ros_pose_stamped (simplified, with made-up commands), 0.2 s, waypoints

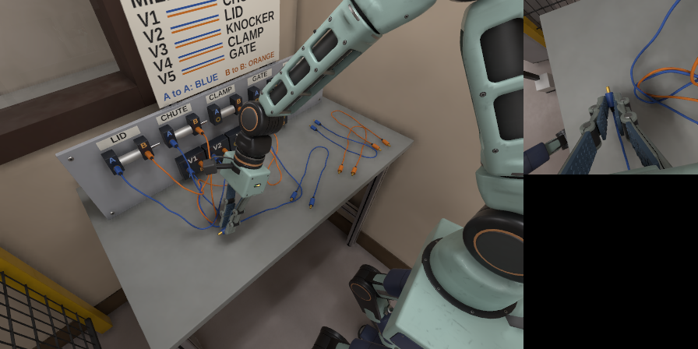R 487 174 871, 9 40 -91, 98 -22 0, 12. Camera 179 384 1420, 46 -51 -72, -77 -64 -4
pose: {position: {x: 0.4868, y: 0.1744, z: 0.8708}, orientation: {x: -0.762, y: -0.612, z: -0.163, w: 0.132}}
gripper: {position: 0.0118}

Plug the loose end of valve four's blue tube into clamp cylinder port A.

pose: {position: {x: 0.4819, y: 0.1736, z: 0.9318}, orientation: {x: -0.827, y: -0.522, z: -0.176, w: 0.112}}
gripper: {position: 0.0000}
